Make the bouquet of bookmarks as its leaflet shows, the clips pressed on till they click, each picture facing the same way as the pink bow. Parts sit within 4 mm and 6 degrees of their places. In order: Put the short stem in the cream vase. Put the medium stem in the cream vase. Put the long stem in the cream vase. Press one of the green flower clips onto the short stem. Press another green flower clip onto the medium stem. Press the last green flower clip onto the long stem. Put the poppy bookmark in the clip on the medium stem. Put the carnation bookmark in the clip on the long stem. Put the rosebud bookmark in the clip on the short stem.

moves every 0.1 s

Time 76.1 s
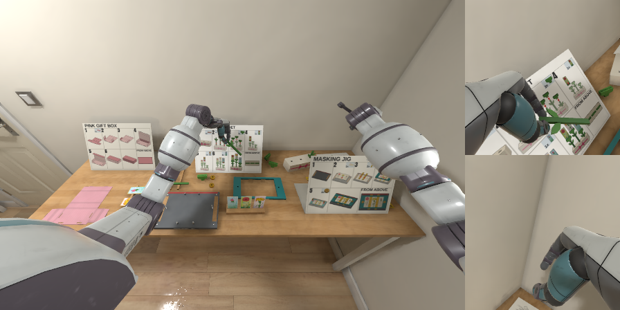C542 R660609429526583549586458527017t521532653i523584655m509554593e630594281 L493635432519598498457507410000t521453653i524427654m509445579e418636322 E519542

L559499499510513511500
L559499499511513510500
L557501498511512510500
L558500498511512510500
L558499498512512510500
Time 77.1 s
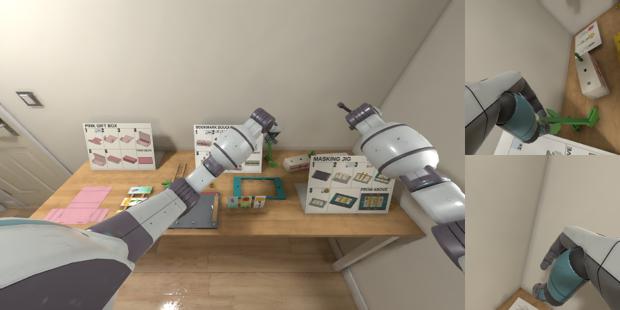C542 R660609429526583549586458527017t521532653i523584655m509554593e630594281 L550635432490593536421515441000t521453653i524427654m509445579e450628334 E519542

L557503497515510508500e525489508
L556503498515510508500e521484512
L555507498515510507500e525486508
L554511498514510507500
L551519497512509506500
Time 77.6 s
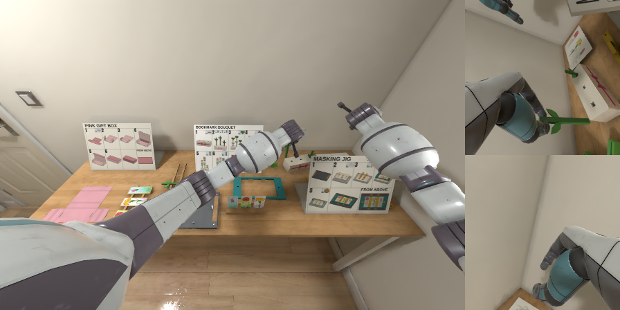C542 R660609429526583549586458527017t521532653i523584655m509554593e630594281 L583637432486576563409514462000t521453653i524427654m509445579e465621338 E519542

L543525498509507505500
L525520499505504502500
L508508500
hold
Lt503488496m500499500
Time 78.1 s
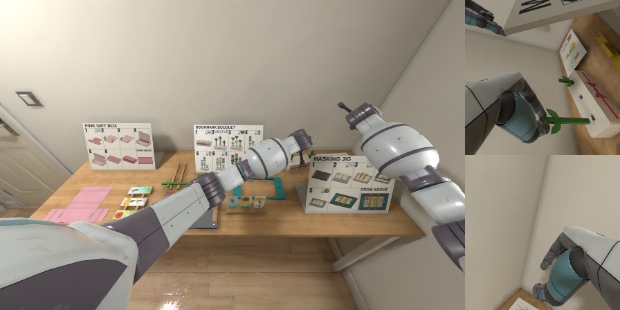C542 R661609429526583549586458527017t521532653i523584655m509554593e630594281 L592643431486572569406514467000t521453653i524427654m509445579e474621336 E519542

L499501500
hold
hold
L501501500
hold
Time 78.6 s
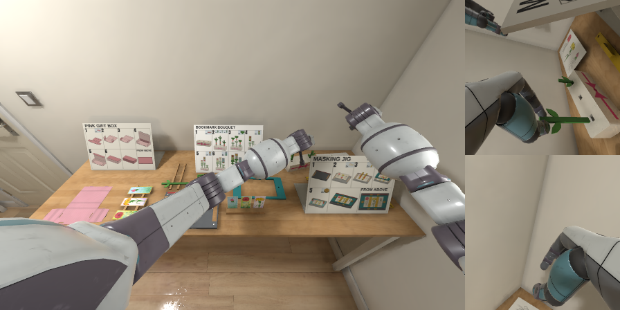C542 R660610429525583549586458527017t521532653i523584655m509554593e630594281 L592644431487572568406514467000t522453653i524427654m509444579e474621336 E519542

hold
hold
hold
L501501500500501501500
L503503500
L504504500500501501500
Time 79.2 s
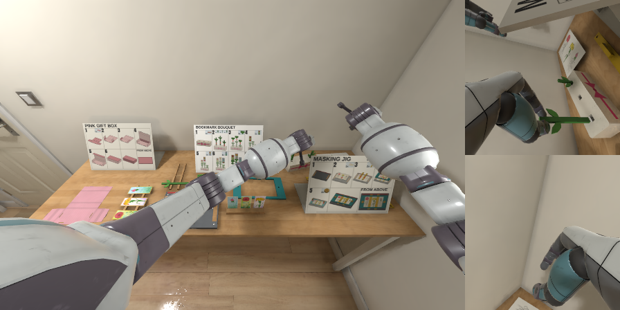C542 R660609429526583549586458527017t521532653i523584655m509554593e630594281 L592644432487572569406513468000t522453653i524427654m509444579e474621336 E519542

L504505499500501502500
L504504499500502502500
L503504499
L501505500
L500506500
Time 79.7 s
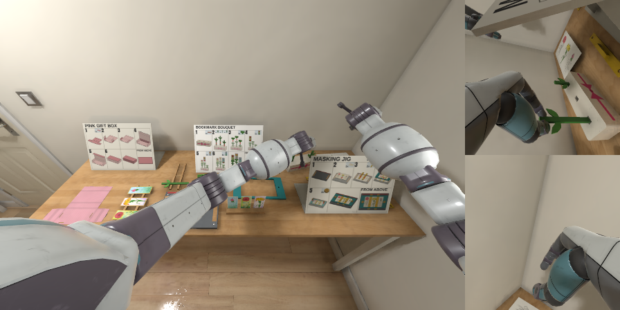C542 R660609429526583549586458527017t521532653i523584655m509554593e630594281 L594647431487571569405511470000t522453653i524427654m509444579e476620336 E519542

L500506500
L500506500
L500506500
L501506500
L501506500
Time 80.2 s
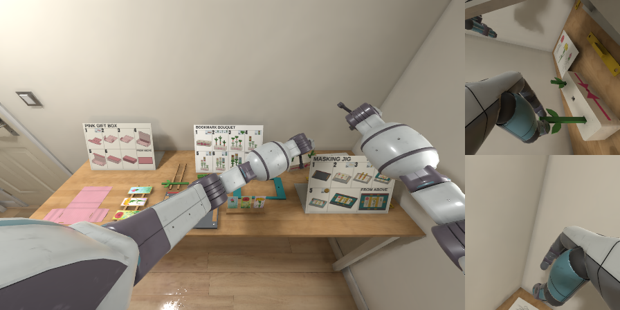C542 R660609429526583549586458527017t521532653i523584655m509554593e630594281 L594650431487571569405511470000t522453653i524427654m509444579e476621335 E519542

L500505500
L499506500
L499506500
L500506500
L500505500
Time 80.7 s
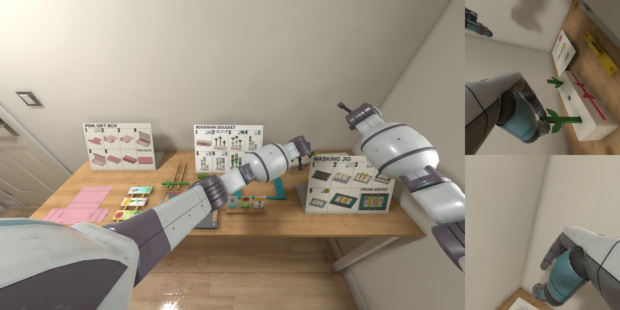C542 R660609429526583549586458527017t521532653i523584655m509554593e630594281 L594653431487571569405511470000t522453653i524427654m509444579e476622334 E519542

L500505500
L500505500
L501504500
L500503500
L500503500
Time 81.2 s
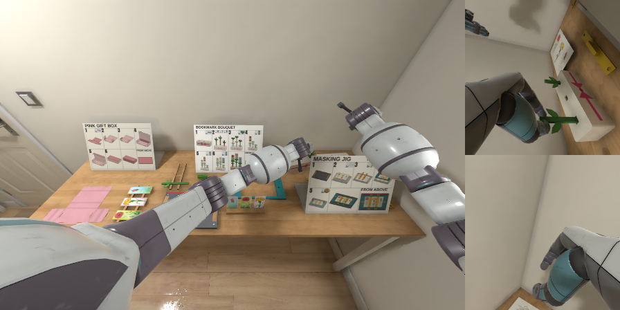C542 R660609429526583549586458527017t521532653i523584655m509554593e630594281 L594655431487571569405511470000t522453653i524427654m509444579e476623333 E519542

L500503500
L500504500
L499506501
L499506501
L500500500
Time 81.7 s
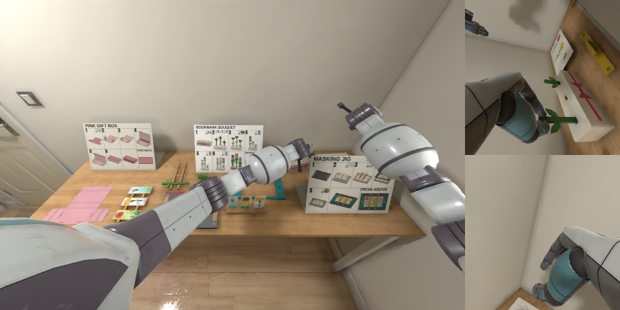C542 R661609430526583549586458527017t521532653i523584655m509554593e630595282 L594656432487571569405511470000t521453652i524426654m509444579e477623333 E519542

L500500501
hold
hold
hold
R500500500
Lt502493498i501508497
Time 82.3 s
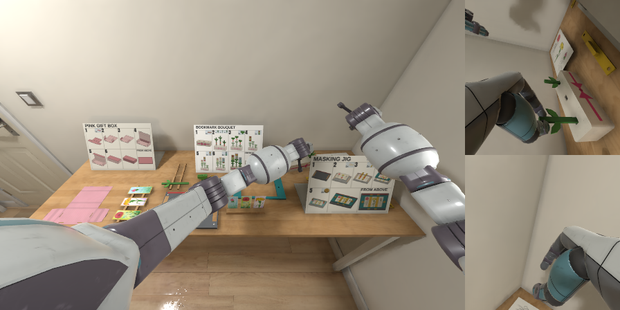C542 R660609429526583549586458527017t521532653i523584655m509554593e630594281 L594656431487571569405511470000t521453652i524426654m509444579e477623333 E519542

Lt500498500i500502500
Lt500501500i500499500
hold
Lt501501500i500499500
Li500499500
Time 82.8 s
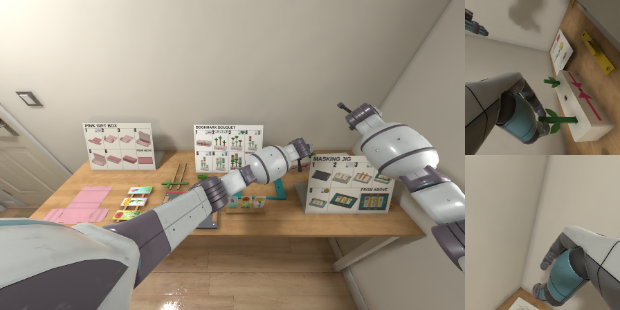C542 R660610429525583549586458527017t521532653i523584655m509554593e630594281 L594656431487571569405511470000t521455653i524424655m509444579e476623333 E519542

Lt500504500i499496500
Lt500511500i499492500m500502504
Lt500510500m500501504
Li499497500m500501509
Li500501500m500501509
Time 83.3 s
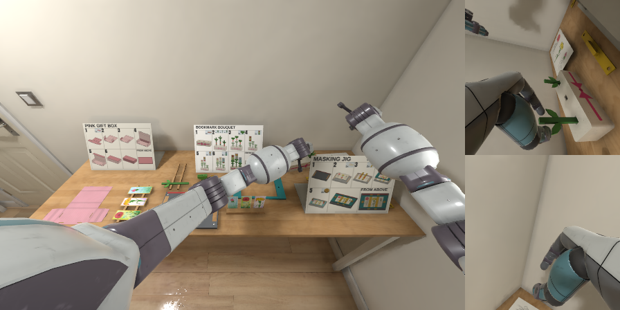C542 R660609429526583549586458527017t521532653i523584655m509554593e630594281 L594656431487571569405511470013t521465653i523417655m509446584e477623333 E519542

Lt501502501i500501500m500502505
L499499499t501502501m499500503
L498493498500499500500t501502501m499499502
L496485496t501502500
L495475493499498499500t500501500m500499502
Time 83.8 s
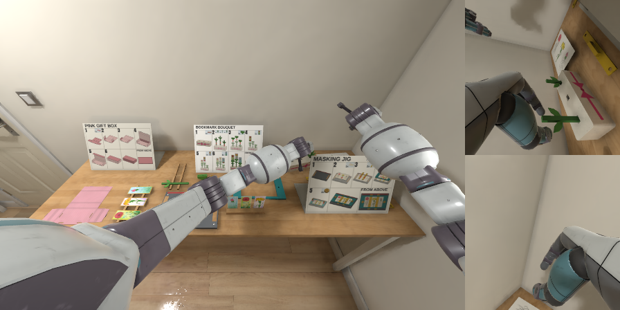C542 R660610429525583549586458527017t521532653i523584655m509554593e630594281 L593653430486571569405511469015t522467654i523417655m508446591e475623333 E519542

L490468493498497499500
L477465501497494498500t500499500
L463466512496492497500
L455470518495491496500
L452473519494490496500
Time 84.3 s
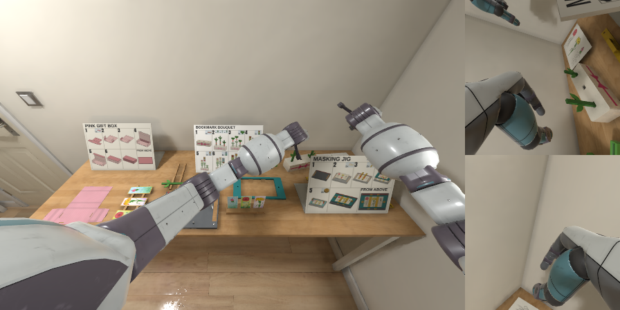C542 R660610429525583549587458527017t521532653i523584655m509554593e630594281 L582637432483575564409513461015t522466653i523417655m508446592e467622337 E519542

L450477516494490496500e472495508
L449480512495491497500
L446485508496490497500
L445489504496490497500
L444492501496490498500
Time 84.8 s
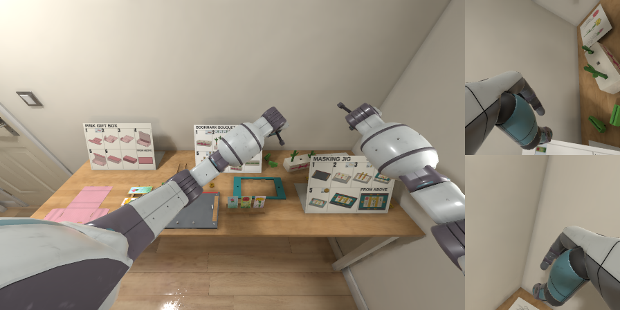C542 R661610430525583549587458527017t521532653i523584655m509554593e630595281 L552627438479582553419515443014t522466653i523417655m508446592e451622339 E519542

L444493499496489498500
L444496496496489498500
L444498494496489499500
L444498493497489499500
L445499492497489499500
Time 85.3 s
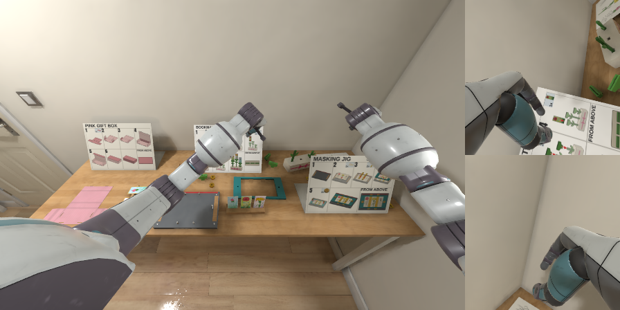C542 R661610430525583549586458527017t521532653i523584655m509554593e630594281 L522624435473586543432515428014t522466653i523417655m508446592e433626335 E519542

L445501491497489499500e466504490
L445501491497488499500
L444503490497488500500
L445506489497489501500
L446508488498489501500
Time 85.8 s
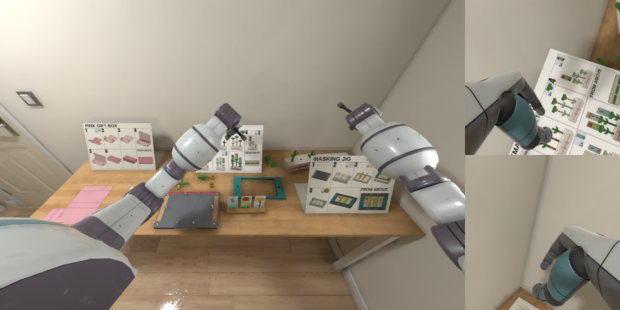C542 R661610430525583549586458527017t521532653i523584655m509554593e630594281 L493625430467589533448512416014t522466653i523417655m508446592e415629328 E519542

L447510486498488501500
L447514484498488501500
L449516484498488500500
L450519483498488500500
L452521482499489501500
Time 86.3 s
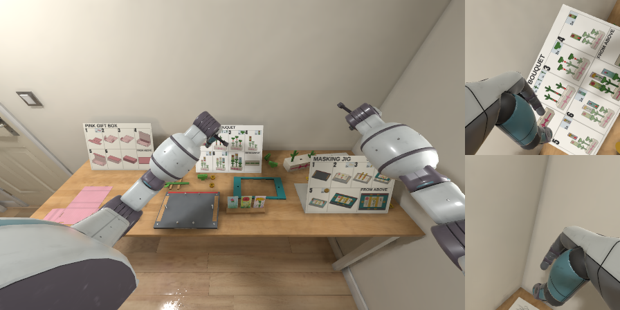C542 R661610430525583549586458527017t521532653i523584655m509554593e630594281 L466633421462590523466510406014t522466653i523417655m508446592e398632316 E519542

L454525480499489502500e468504472
L455527478499489502500
L457529478500489502500
L459530478500489503500
L460532477500489503500
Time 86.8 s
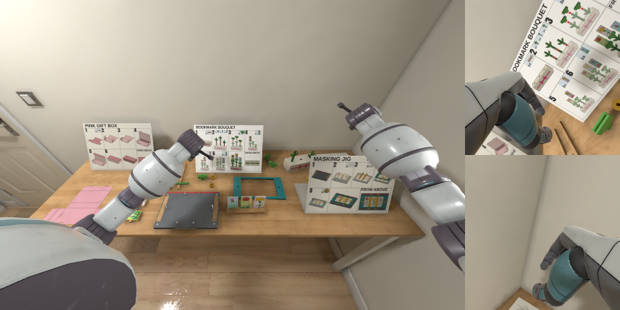C542 R660610430525583549586458527017t521532653i523584655m509554593e630594281 L442647410456589515485509402014t522466653i523417655m508446592e383635300 E519542

L461532477500489503500
L461533477500489503500
L463534479500489502500
L467538481500490502500e487503472
L474536485500492502500
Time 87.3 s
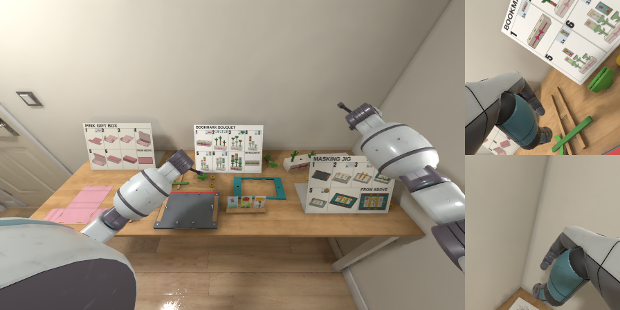C542 R661610430525583549586458527017t521532653i523584655m509554593e630594281 L422665398452587506504509400014t522466653i523417655m508446592e374637283 E519542

L485522492
hold
L500499500
hold
L504504500
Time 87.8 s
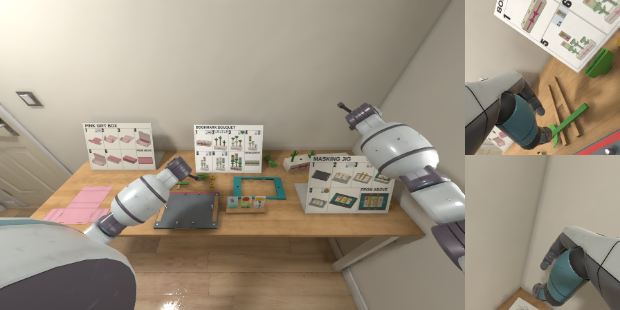C542 R660610429525583549586458527017t521532653i523584655m509554593e630594281 L418670396450587504507509401014t522466653i523417655m508446592e373637279 E519542

L515515502500501501500
L524525503
L522527503500501500500
L514522502
L506518501
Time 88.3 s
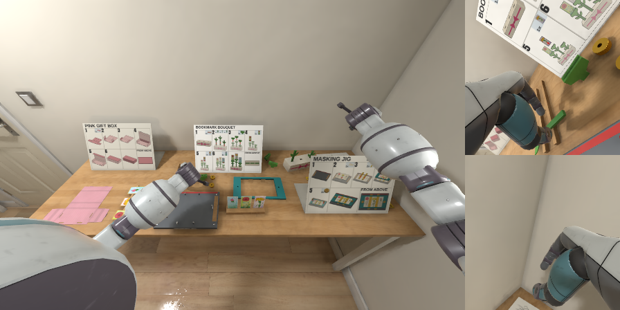C542 R660610429525583549587458527017t521532653i523584655m509554593e630594281 L426681397450586505506509401014t522466653i523417655m508446592e380643280 E519542

L501515500
L498512499
L499509500
hold
hold
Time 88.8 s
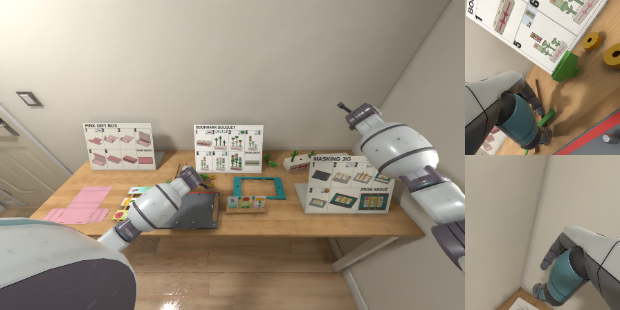C542 R660610429526583549586458527017t521532653i523584655m509554593e630594281 L427686397450586505506509401014t522466653i523417655m508446592e382644279 E519542

Lt500499500
Lt500495500i501504500
hold
Lt499495500i500504500
Lt499495500i500504500
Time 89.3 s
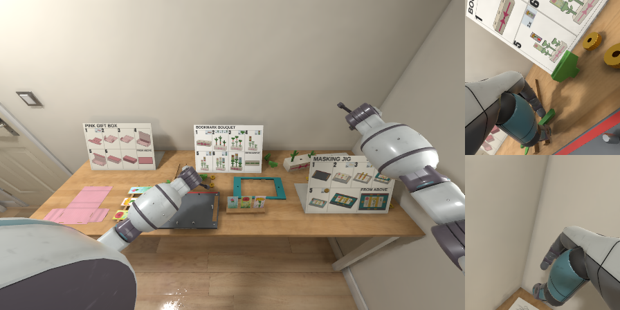C542 R660610429526583549586458527017t521532653i523584655m509554593e630594281 L427686397450586505506509401007t521461653i523422655m508446592e382644279 E519542

Lt500495500i500504500
Lt500495500i500505500
Lt500495500i500505500
Lt500495500i501505500
Lt500497499i500503499
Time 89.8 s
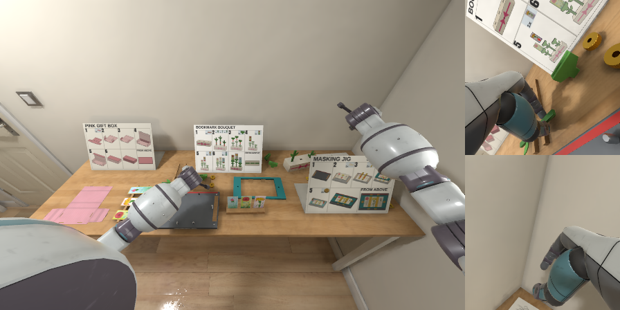C542 R660610429526583549586458527017t521532653i523584655m509554593e630594281 L427686397450586505506509401000t521455654i524426656m508446592e382644279 E519542

Lt501492497i501508497m500500497
Lt501487495i502513495m500501496
Lt501486495
L500497500i502513496m500500496
L500493500t502486496m500500496
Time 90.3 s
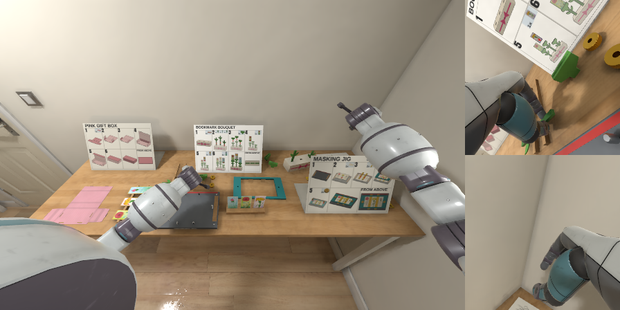C542 R660610429526583549586458527017t521532653i523584655m509554593e630594281 L427685397450586505506509401000t521454653i524427655m508446587e382644279 E519542

L500488500m500500496e495495504
L500483500m500500496
L500479500
L500478500m500500496
L500483500
